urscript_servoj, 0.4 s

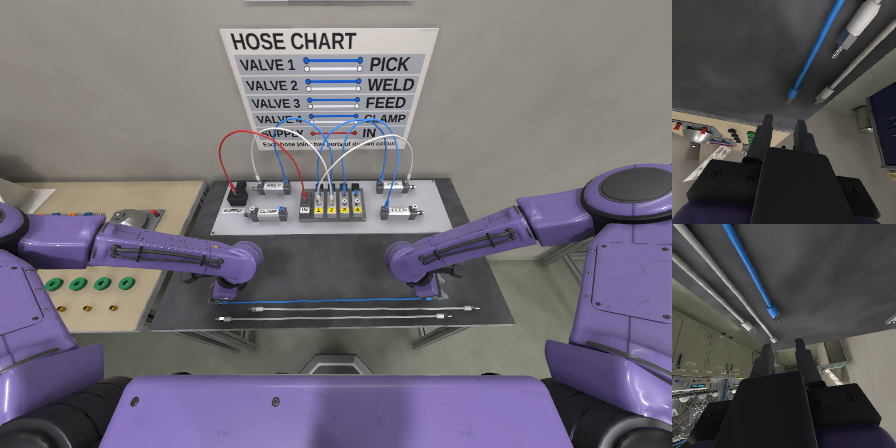R joints 110 34 37 126 -66 -107 36, 341 -290 70, -4 -66 -75, 100 -6 0, 32. L joints 112 50 34 131 -72 -108 32, 327 332 70, -8 60 -80, -99 -12 0, 32. Torso joints 829. Base. Head 0 54. Camera 123 1 685, 58 0 -81, 0 -100 0
servoj([1.9217, 0.5970, 0.6478, 2.2014, -1.1517, -1.8737, 0.6234]) # right
rq_move(168) # right
servoj([1.9599, 0.8667, 0.6019, 2.2784, -1.2647, -1.8919, 0.5516]) # left
rq_move(168) # left
set_torso([0.829])
set_base([0.000, 0.000, 0.0000])
set_head([0.0014, 0.9495])

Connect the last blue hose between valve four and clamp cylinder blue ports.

servoj([1.8523, 0.4854, 0.6273, 2.1929, -1.1927, -1.8975, 0.6844]) # right
servoj([1.8845, 0.7219, 0.5552, 2.2540, -1.2888, -1.9413, 0.6468]) # left
set_base([0.000, 0.000, 0.0001])
set_head([-0.0013, 0.9479])
